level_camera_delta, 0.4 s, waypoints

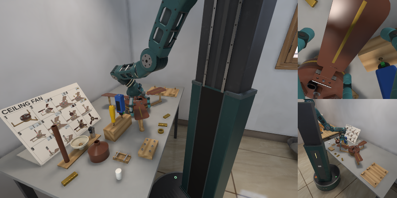R -80 392 742, 9 100 3, -99 10 -12, 122, tips 0 -69 152, 60 35 153, -61 35 152. Base. Camera 1249, -1 41 91, 100 3 0

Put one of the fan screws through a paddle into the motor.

R501452498545500535501t500500500i501500500m500500500 B500500500
